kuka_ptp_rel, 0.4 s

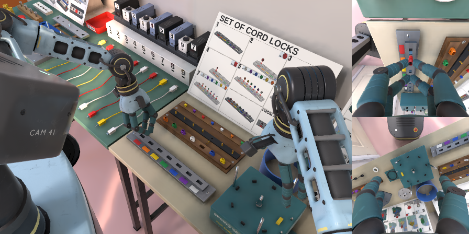R joints 89 1 -73 72 -96 106 160, 471 56 249, 0 0 -100, 0 100 0, 112, tips 19 -66 131, 19 66 131, -19 66 131, -19 -66 131. L joints 52 111 -82 119 -70 51 19, 308 420 70, 13 -32 -94, 93 37 0, 4, tips 19 11 131, 19 -9 131, -19 -6 130, -19 6 130. Torso joints 680. Base. Camera 158 -196 791, 26 63 -73, 92 -40 -2

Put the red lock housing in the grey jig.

L: PTP_REL {A1 -1.23, A2 -1.85, A3 -1.72, A4 -1.47, A5 -0.76, A6 -2.61, A7 -0.64}
L: GRIP(0.0)
